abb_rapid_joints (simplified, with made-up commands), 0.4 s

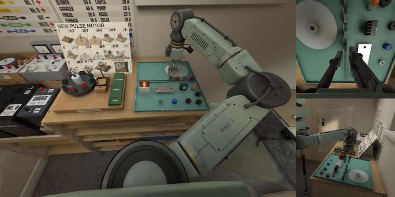R joints 66 103 -77 91 103 -102 -60, 726 -166 88, 0 0 -100, -100 3 0, 21. Torso joints 564. Base. Head -3 52. Camera 231 -4 467, 62 -4 -78, -6 -100 0
MoveAbsJ [65.6,102.7,-77.0,91.2,103.4,-102.3,-59.8], v10, fine, tool0;
g_MoveTo 20.9;
Set_torso [564.0];
Set_base [0.0,0.0,0.0];
Set_head [-3.3,51.6];

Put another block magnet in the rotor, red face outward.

MoveAbsJ [65.9,102.4,-77.0,90.8,102.8,-102.3,-60.6], v20, fine, tool0;
Set_base [0.0,-0.1,0.0];
Set_head [-3.1,51.5];
